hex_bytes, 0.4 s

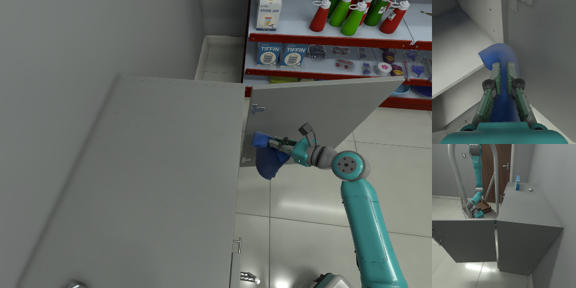R 177 625 339, -64 49 59, 68 1 73, 8. Camera 1369, -3 88 47, 100 4 0

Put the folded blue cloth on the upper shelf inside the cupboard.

5AE85EA5D69377B8D5F48
